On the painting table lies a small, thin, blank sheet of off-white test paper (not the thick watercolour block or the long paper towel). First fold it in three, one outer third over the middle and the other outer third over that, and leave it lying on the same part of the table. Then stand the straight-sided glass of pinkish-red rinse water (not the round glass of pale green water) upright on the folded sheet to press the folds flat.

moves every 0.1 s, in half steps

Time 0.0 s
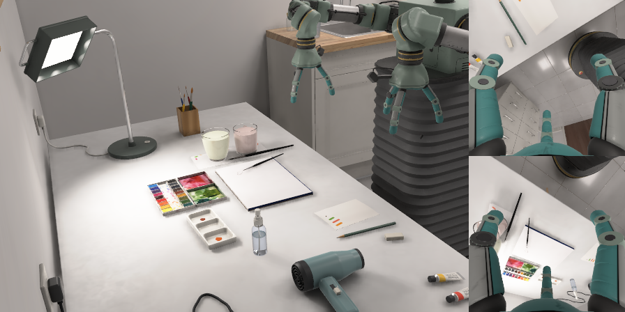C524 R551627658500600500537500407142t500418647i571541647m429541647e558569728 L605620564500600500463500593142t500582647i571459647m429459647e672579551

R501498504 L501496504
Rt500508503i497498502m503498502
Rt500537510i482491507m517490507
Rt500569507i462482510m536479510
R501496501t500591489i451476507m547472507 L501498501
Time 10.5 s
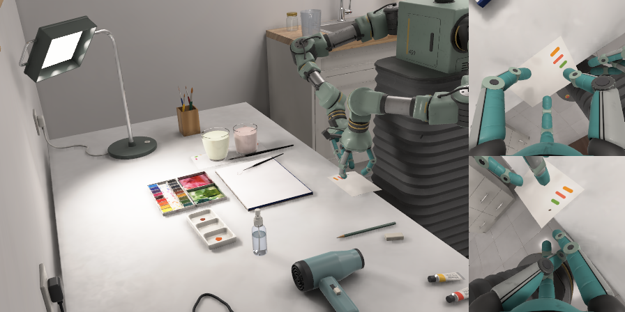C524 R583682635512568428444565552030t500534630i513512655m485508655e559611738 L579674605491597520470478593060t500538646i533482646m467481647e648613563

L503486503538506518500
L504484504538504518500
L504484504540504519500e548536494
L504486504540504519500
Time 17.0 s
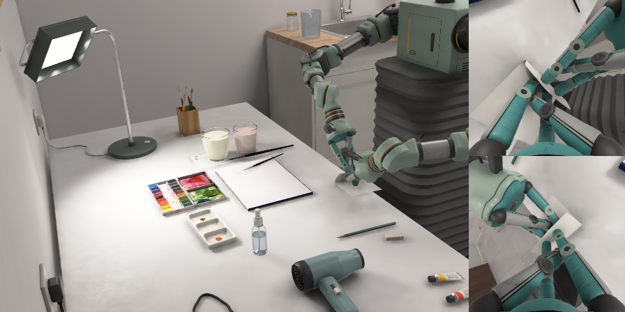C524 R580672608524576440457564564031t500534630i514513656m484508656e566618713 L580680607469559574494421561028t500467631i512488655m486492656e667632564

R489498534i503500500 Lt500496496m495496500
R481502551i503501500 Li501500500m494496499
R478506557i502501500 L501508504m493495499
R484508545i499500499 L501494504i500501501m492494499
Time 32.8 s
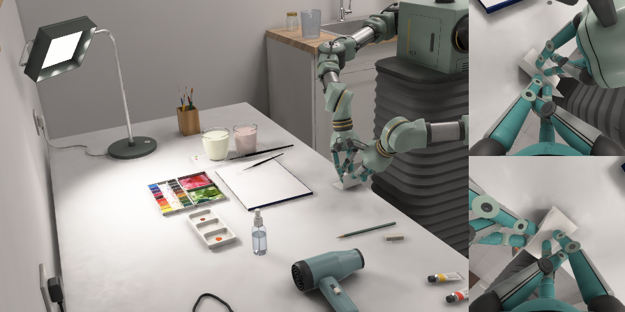C524 R578680604511597478442524578029t500534630i513512655m486507655e577604686 L583672598468572561482432571029t500466630i511488655m485492655e672620557

Li508495500
hold
L503500500500502500500i511494500
L507504490i504498499
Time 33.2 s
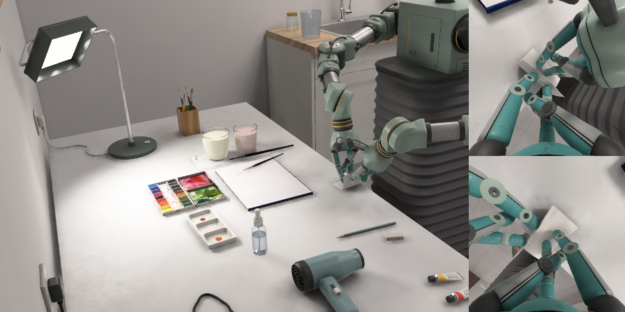C524 R578680604511597478442524578029t500534630i512512655m486507655e577604686 L583672598468572562482432571034t500466630i518484655m485492655e671620557

Rm496503500 L510508487i497502500
L508510489i495503500
L501510499i495503500
L496504510i496503500
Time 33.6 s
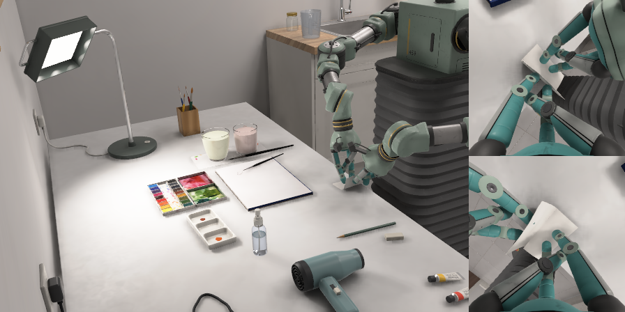C524 R578680604511597478442524578030t500534630i512512655m485508655e577604686 L584674596469572562482431571032t500466630i515486655m485492655e672621557

L492500520501500501500i497502500
Ri503502501m496503501 L490498524503500503500
Rm495503501 L490500524504500501500
L492502523506500503500
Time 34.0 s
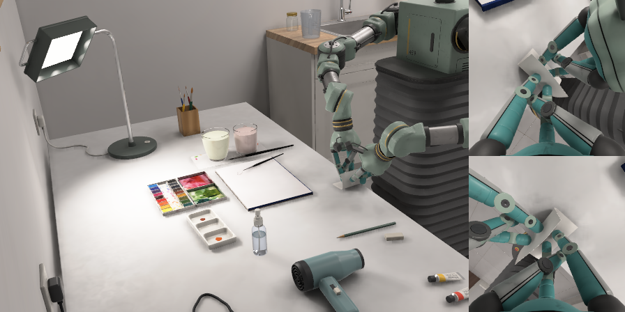C524 R578680604511597478442524578030t500534630i512512655m484509655e577604686 L582675599468571563483430569031t500466630i514487656m485492655e671622558

Rm495503502 L493504518
Rm495503502 L495506517506500503500i499501499
Ri504501501m496502502 L496506516
Rm498501501 Li499501499
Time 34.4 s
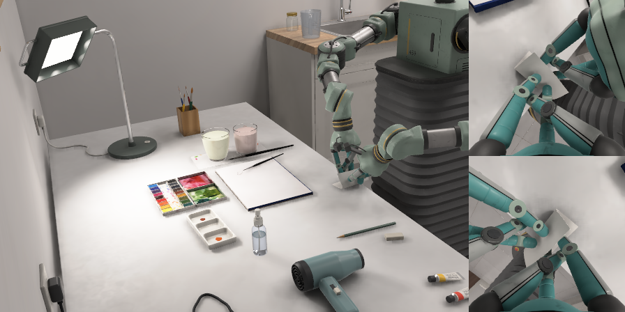C524 R578680604511597478442524578031t500534630i512513656m485509656e577604686 L581676601467568565484428567030t500466630i513487655m485492655e670624559

Li499501500
Rm496502501
hold
hold
R502492507500494500500m497501500 L500500508500494500500
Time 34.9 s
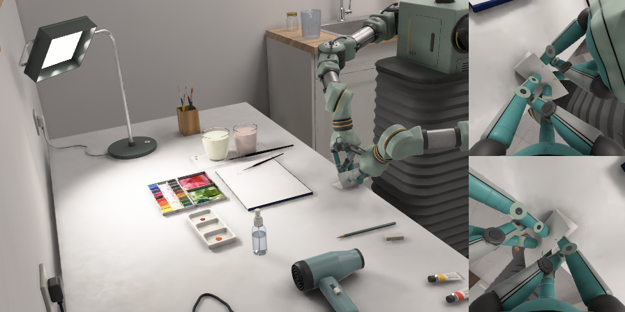C524 R578680605511597478442524578030t500534630i512513656m485508656e577604686 L581676601467568565484428567030t500466630i513487655m485492655e670624559

R500482511500488500500i504500500m495501501 L502500510500490500500i499501500m500501501
R493478521m496501500 L500504511
R486480531i503499500m498499499 L499506513496494499500
R478480546i500499500m501499499 L497510514494498497500m500498500
